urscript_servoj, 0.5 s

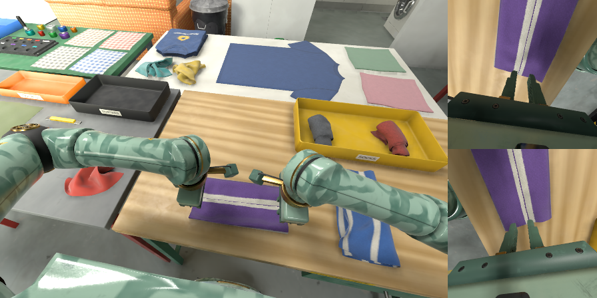R joints 52 32 -73 128 94 -130 39, 340 -102 924, 16 1 -99, 99 4 16, 22. L joints 64 36 -85 129 92 -117 43, 338 117 924, 15 1 -99, -99 -5 -15, 22. Torso joints 376. Base. Head 10 52. Camera 127 13 1406, 61 11 -79, 17 -99 0
servoj([0.9123, 0.5584, -1.2726, 2.2369, 1.6455, -2.2737, 0.6790]) # right
rq_move(204) # right
servoj([1.1228, 0.6344, -1.4907, 2.2597, 1.6140, -2.0493, 0.7429]) # left
rq_move(203) # left
set_torso([0.376])
set_base([0.000, 0.000, 0.0000])
set_head([0.1734, 0.9071])

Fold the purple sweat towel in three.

servoj([0.9852, 0.5418, -1.2510, 2.1606, 1.8028, -2.2726, 0.6554]) # right
servoj([1.1672, 0.6299, -1.4537, 2.1975, 1.7452, -2.0305, 0.6789]) # left
